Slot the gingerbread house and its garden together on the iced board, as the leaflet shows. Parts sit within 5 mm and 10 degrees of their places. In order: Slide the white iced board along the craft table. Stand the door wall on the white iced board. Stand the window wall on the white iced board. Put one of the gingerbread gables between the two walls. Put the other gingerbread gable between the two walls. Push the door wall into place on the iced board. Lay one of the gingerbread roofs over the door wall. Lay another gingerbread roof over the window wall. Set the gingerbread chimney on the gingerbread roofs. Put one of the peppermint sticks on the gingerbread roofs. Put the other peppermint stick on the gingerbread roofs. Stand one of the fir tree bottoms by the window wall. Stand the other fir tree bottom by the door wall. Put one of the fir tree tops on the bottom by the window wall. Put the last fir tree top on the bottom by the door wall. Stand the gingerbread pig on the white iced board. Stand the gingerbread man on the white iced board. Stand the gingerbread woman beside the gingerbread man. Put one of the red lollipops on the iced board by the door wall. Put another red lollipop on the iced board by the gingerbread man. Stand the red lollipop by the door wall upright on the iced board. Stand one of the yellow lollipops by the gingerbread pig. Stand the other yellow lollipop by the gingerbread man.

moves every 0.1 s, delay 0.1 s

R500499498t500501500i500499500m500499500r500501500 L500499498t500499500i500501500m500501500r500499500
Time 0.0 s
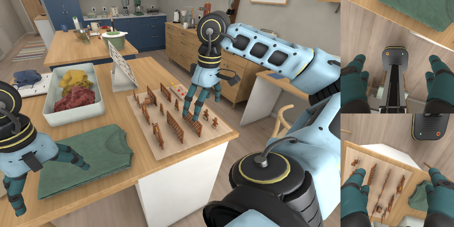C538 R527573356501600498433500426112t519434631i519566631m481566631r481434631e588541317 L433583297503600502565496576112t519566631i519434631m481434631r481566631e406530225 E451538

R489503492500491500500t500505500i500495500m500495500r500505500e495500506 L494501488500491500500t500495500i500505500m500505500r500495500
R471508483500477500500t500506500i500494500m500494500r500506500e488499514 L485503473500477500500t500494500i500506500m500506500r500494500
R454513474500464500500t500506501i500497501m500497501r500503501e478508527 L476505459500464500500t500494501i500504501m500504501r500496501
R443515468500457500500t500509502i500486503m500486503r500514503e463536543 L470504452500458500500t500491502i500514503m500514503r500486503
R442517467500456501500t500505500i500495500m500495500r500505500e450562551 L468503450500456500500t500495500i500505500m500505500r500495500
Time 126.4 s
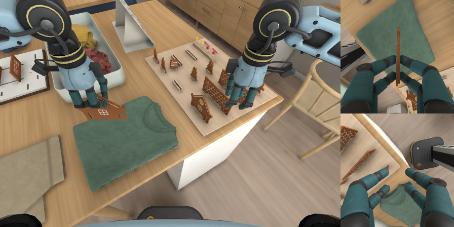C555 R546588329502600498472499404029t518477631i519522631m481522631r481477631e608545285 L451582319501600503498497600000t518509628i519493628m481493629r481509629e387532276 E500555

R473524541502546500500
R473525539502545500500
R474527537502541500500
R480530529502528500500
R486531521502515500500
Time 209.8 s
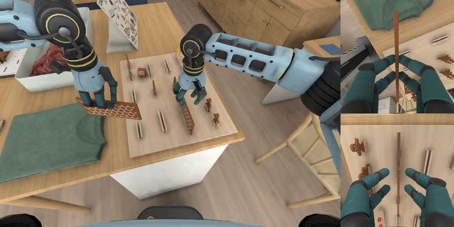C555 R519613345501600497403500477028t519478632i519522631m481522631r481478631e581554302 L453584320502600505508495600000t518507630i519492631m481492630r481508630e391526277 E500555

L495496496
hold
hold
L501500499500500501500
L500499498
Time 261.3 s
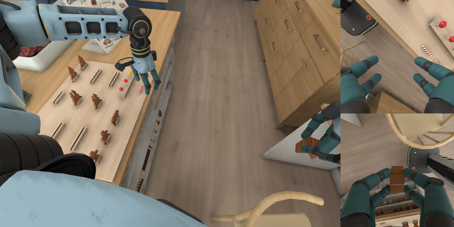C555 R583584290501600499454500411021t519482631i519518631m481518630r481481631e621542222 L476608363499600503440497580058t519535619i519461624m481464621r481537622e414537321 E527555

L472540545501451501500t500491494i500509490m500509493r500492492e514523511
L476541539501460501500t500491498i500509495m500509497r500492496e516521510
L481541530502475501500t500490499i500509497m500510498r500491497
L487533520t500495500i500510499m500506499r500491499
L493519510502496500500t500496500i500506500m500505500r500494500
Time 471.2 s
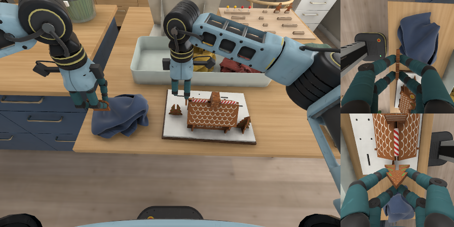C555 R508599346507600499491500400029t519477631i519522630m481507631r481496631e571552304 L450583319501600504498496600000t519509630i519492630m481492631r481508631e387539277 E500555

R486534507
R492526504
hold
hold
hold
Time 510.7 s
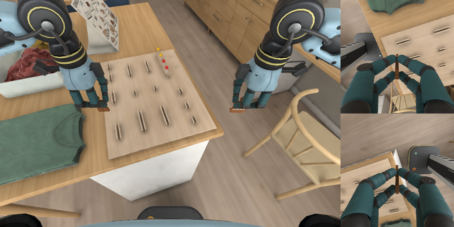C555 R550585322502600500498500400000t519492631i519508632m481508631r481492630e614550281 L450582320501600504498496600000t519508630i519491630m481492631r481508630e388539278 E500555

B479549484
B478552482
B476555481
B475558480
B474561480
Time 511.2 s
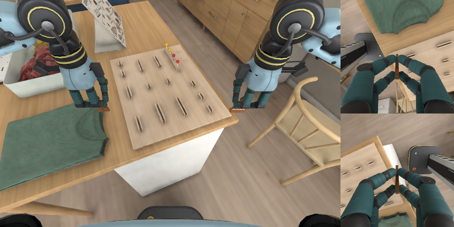C555 R550585322502600500498500400000t519492631i519508632m481508631r481492630e615550282 L450582320501600504498496600000t519508630i519491630m481492631r481508630e389539278 E500555

B473563479
B472565478
B472567477
B471568477
B471569477
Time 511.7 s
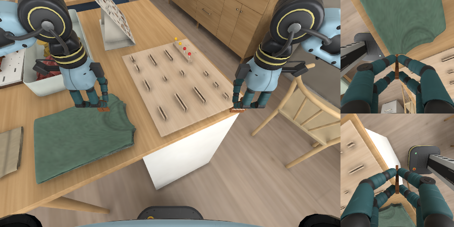C555 R550585322502600500498500400000t519492631i519508632m481508631r481492630e615550282 L450582320501600504498496600000t519508630i519491630m481492631r481508630e389539278 E500555

B470570477
B470570477
B470570476
Rt500512495i500479488m500482490 B471570476
B471570477
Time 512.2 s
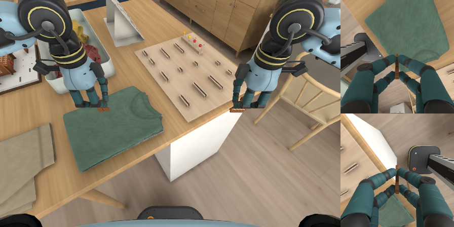C555 R550585322502600500498500400000t519492631i519508632m481508631r481492630e616550283 L450582320501600504498496600000t519508630i519491630m481492631r481508630e390539279 E500555

B471569477
B471567477
B472565478
B473564479
B474562480
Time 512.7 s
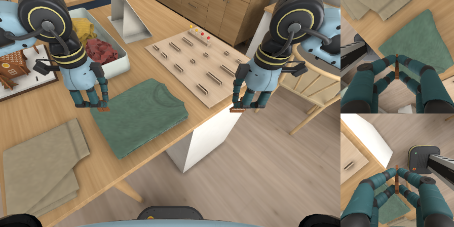C555 R550585322502600500498500400000t519491631i519508631m481508630r481492631e616550282 L451582320501600504498496600000t519508630i519491630m481492631r481508630e390539279 E500555

B475559480
B476556481
B477553482
B478550483
B480547484
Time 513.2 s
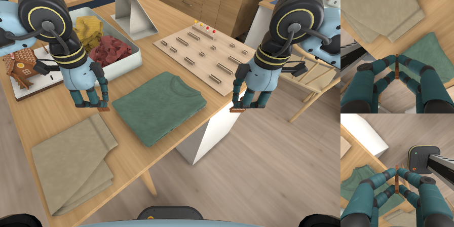C555 R550585322502600500498500400000t519491631i519508631m481508630r481492631e615550282 L451582320501600504498496600000t519508630i519491630m481492631r481508630e389539278 E500555

B481543486
B483539487
B485535488
B487531489
B488527491
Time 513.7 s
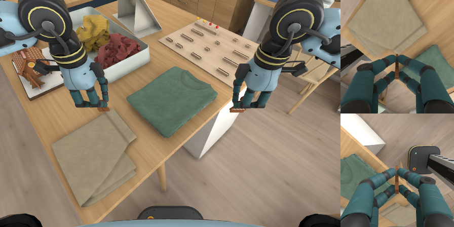C555 R550585322502600500498500400000t519491631i519508631m481508630r481492631e614550281 L451582320501600504498496600000t519508630i519491630m481492631r481508630e389539278 E500555

B490522493
B492517494
B494513495
B496509497
hold
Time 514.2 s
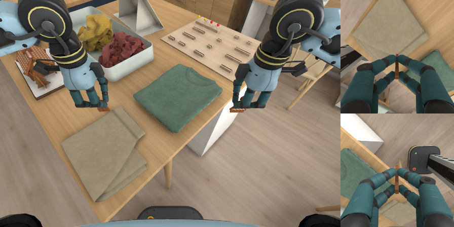C555 R550585322502600500498500400000t519491631i519508631m481508630r481492631e613550280 L451582320501600504498496600000t519508630i519491630m481492631r481508630e387539278 E500555

B500502499
B501505498
B502510496
B502515493
Lt500491496i500518490m500519490 B503519491
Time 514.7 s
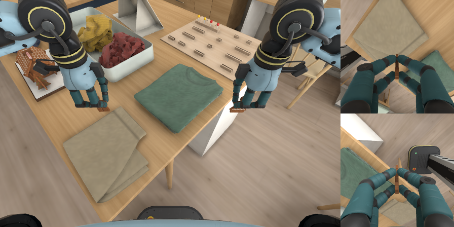C555 R550585322502600500498500400000t519491631i519508631m481508630r481492631e612550280 L450582320500600504498496600000t519508630i519491630m481492631r481508630e386539277 E500555

B504524490
B504528488
B505532486
B506536484
B506540482
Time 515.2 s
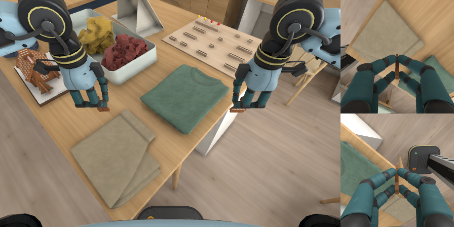C555 R550585322502600500498500400000t519491631i519508631m481508630r481492631e614550280 L450582320501600504498496600000t519508630i519491630m481492631r481508630e388539277 E500555

B507543481
B508547479
B508550478
B508554476
B509557475
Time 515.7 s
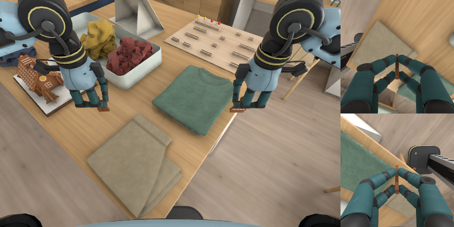C555 R550585322502600500498500400000t519491631i519508631m481508630r481492631e614550280 L450582320501600504498496600000t519508630i519491630m481492631r481508630e389539276 E500555

B510559474
B511561473
B511564472
B511566471
B511568470
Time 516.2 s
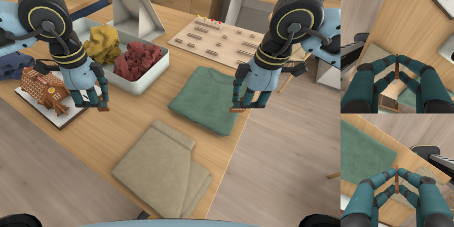C555 R550585322502600500498500400000t519491631i519508631m481508630r481492631e615550280 L450582320501600504498496600000t519508630i519491630m481492631r481508630e389539276 E500555

B512569469
B512570468
B512571468
B512572468
B513573468
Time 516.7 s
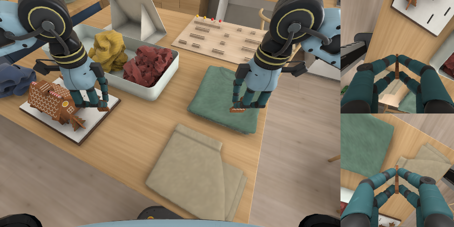C555 R550585322502600500498500400000t519491631i519508631m481508630r481492631e615550281 L450582320501600504498496600000t519508630i519491630m481492631r481508630e390539276 E500555

B513573468
B512572468
B512571468
B512571469
B512570469
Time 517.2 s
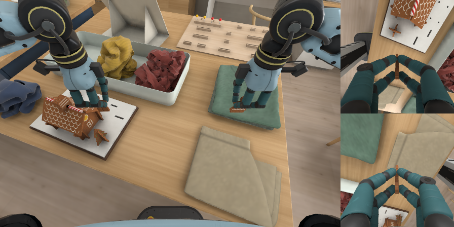C555 R550585322502600500498500400000t519491631i519508631m481508630r481492631e616550281 L451582320501600504498496600000t519508630i519491630m481492631r481508630e390539276 E500555

B512569469
B511567470
B511566471
B511563472
B510561473
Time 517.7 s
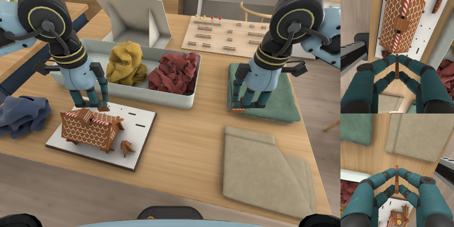C555 R550585322502600500498500400000t519491631i519508631m481508630r481492631e615550280 L451582320501600504498496600000t519508630i519491630m481492631r481508630e390539276 E500555

B509558474
B509556475
B509553477
B508550479
B507546480
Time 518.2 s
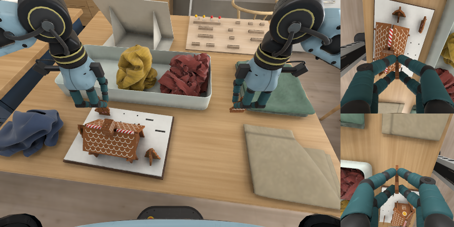C555 R550585322502600500498500400000t519491631i519508631m481508630r481492631e615550280 L451582320501600504498496600000t519508630i519491630m481492631r481508630e389539277 E500555

B507542481
B506539482
B506535484
B505531486
B504527489
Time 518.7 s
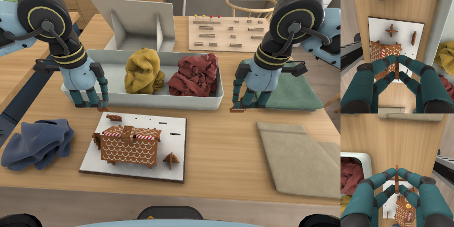C555 R550584322502600500498500400000t519491631i519508631m481508630r481492631e614550280 L451582320501600504498496600000t519508630i519491630m481492631r481508630e388539277 E500555

B503523490
B503518492
B502513494
B501509496
hold
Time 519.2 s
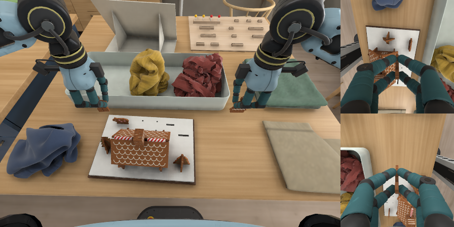C555 R550585322502600500498500400000t519491631i519508631m481508630r481492631e613550280 L451582320501600504498496600000t519508630i519491630m481492631r481508630e388539277 E500555

hold
Ri500480489
hold
hold
hold
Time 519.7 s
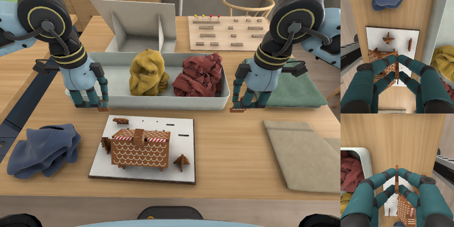C555 R550585322502600500498500400000t519491631i519508631m481508630r481492631e612550280 L450582320501600504498496600000t519508630i519491630m481492631r481508630e386539278 E500555

L517513506496500499500
L535526513492501497500
L549536518489502496500
L554539519488502496500
L555540519488501496500
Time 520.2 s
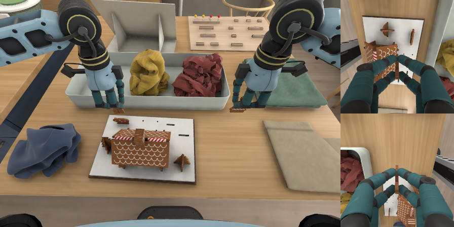C555 R550585322502600500498500400000t519491631i519508631m481508630r481492631e612550280 L462590324503600494500506600000t519508630i519491630m481492631r481508630e394540286 E500555

L555540518489501495500
L554539518489501495500
L553539519489501495500
L552539519489501495500
L550540517490501495500
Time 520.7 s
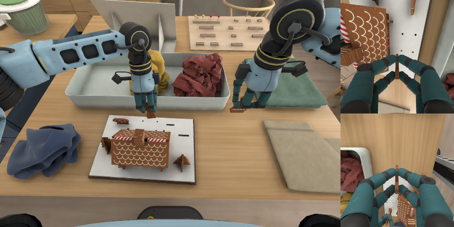C555 R550585322502600500498500400000t519491631i519508631m481508630r481492631e612550279 L484607333509597476502524597000t519508630i519491630m481492631r481508630e416549301 E500555

L541540513
L530538509498500498500
L517527504
hold
hold
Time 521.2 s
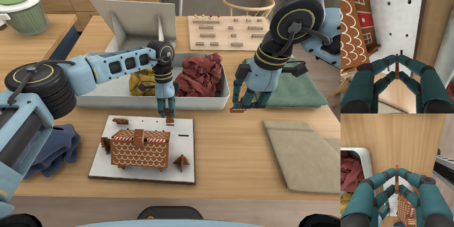C555 R550585322502600500498500400000t519491631i519508631m481508630r481492631e612550279 L498622337512594468504532595000t519508630i519491630m481492631r481508630e436559304 E500555

hold
hold
hold
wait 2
L497500499
hold
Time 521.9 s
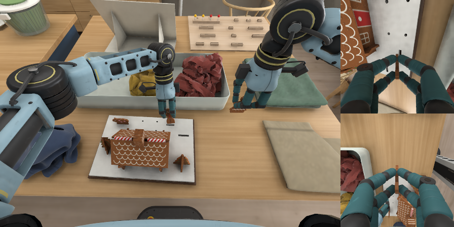C555 R550585322502600500498500400000t519491631i519508631m481508630r481492631e612550279 L499622337512594469504531595000t519508630i519491630m481492631r481508630e437559305 E500555

hold
hold
L499499498
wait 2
L499502499
L499504499
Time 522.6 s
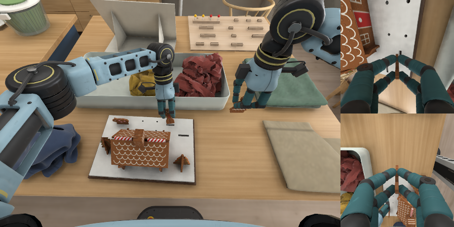C555 R550585322502600500498500400000t519491631i519508631m481508630r481492631e612550279 L498622337512594469504531595000t519508630i519491630m481492631r481508630e436559304 E500555

L499506499
L500507499
L500507499501501499500
L500506499
L499504500
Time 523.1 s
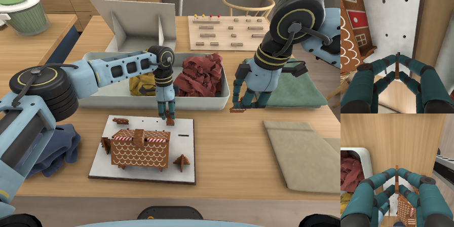C555 R550585322502600500498500400000t519491631i519508631m481508630r481492631e612550279 L498625337512594469505531595000t519508630i519491630m481492631r481508630e437561304 E500555

L499503501501500500500
L499501500504500500500
L499500498508500500500
L498499495513500499500i500517491m500519489
L497499491518500499500
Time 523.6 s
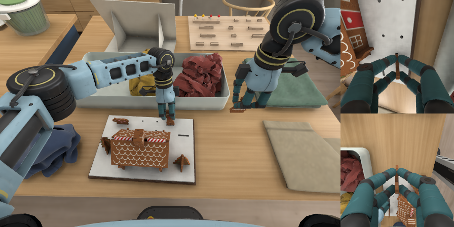C555 R550585322502600500498500400000t519491631i519508631m481508630r481492631e612550279 L498626338512596474505525597000t519508630i519491630m481492631r481508630e435561304 E500555

L496499488521500499500e469485497
L495499487521500499500
L499500489516500504500
L503501493510500511500
L507503496505500516500
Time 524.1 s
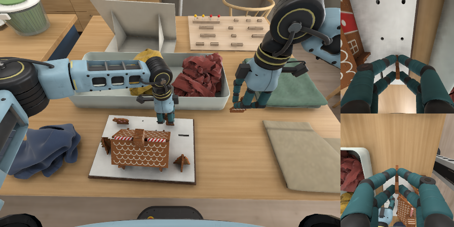C555 R550584322502600500498500400000t519491631i519508631m481508630r481492631e612550279 L498626334511599501505498600001t519508631i519491630m481492630r481509630e424555303 E500555

L508504498502500516500
L506504498501500511500
L503503498501500506500
L500502498
hold
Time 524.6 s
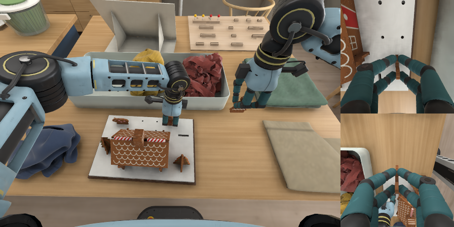C555 R550585322502600500498500400000t519491631i519508631m481508630r481492631e612550279 L500628333494600504505496600000t519508631i519491630m481492630r481509630e435554305 E500555

hold
hold
L499500499t500493497i500513494m500514493r500485493
L498499499t500498499i500504498m500505498r500495498
L498497498t500501500i500499500m500499500r500501500
L499493498t500503500i500497500m500497500r500503500
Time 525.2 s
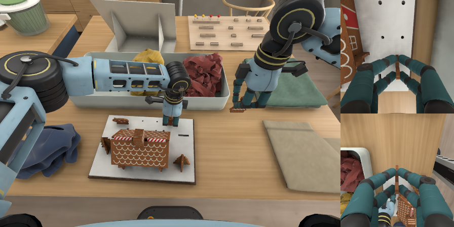C555 R550585322502600500498500400000t519491631i519508631m481508630r481492631e612550279 L500628333493600505505496600001t519509631i519491630m481492630r481509631e436553305 E500555

L499477498t500505500i500495500m500495500r500505500
R496502499499500500500 L498460498t500514500i500486500m500487500r500513500
R483515502495501502500 L490449496t500512500i500489500r500511500
R468530504491503505500 L480449494499500499500t500508500
R456541507488504507500 L466454491499499499500t500502500i500497500
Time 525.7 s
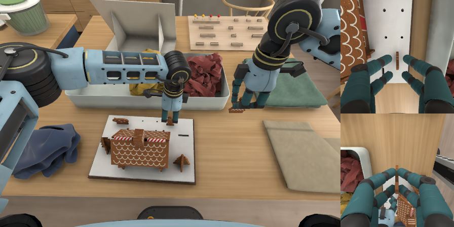C555 R548586322501600498498498400000t519491631i519508631m481508630r481492631e611550281 L499617333494600505505495600024t519521631i519480630m481481631r481519631e433548305 E500555

R452546508486504508500 L454460489499498498500
R451547508486504508500 L447465486499498498500
R452547508486505508500 L444467484499498498500
R453547507487505508500 L445468483499498498500
R455546507488504507500 L446469482498498498500
